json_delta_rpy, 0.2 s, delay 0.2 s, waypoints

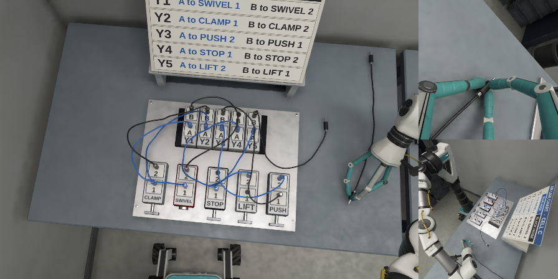R 420 -473 19, -63 34 -70, 10 93 36, 9, tips 0 -12 199, 6 4 197, -11 7 198. Base. Camera 310 -67 1083, 24 1 -97, 2 -100 -1

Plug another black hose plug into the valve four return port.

{"arm": {"position": {"x": 6.7, "y": 26.3, "z": 42.3}, "rotation": {"roll": -0.1, "pitch": -0.1, "yaw": -0.1}, "grip": 0.00, "thumb": {"thumb_x": 0.0, "thumb_y": 3.8, "thumb_z": -0.6}, "index": {"index_x": 0.0, "index_y": -0.2, "index_z": 0.9}, "middle": {"middle_x": 3.1, "middle_y": -3.5, "middle_z": 0.0}}, "base": {"forward": 0.1, "left": 0.0, "turn_left": 0.0}}
